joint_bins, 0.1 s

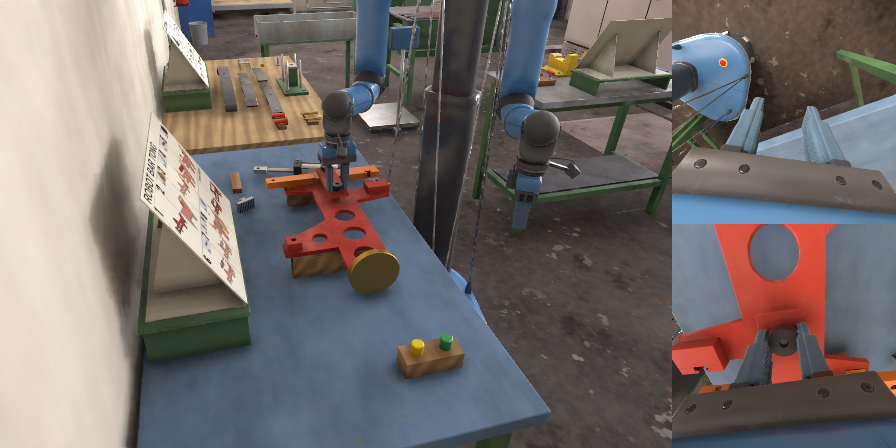R joints -7 -7 110 0 -103 144, 390 -174 121, 0 0 -100, 69 -72 0, 31. L joints 16 -3 111 0 -108 -101, 397 309 148, 0 0 -100, 99 10 0, 46. Torso joints 830. Base. Camera 1491 351 765, -76 -36 -54, -43 90 0

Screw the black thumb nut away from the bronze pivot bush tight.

128 128 129 128 128 151 122 128 128 128 128 128 128 124 128 128 128 128
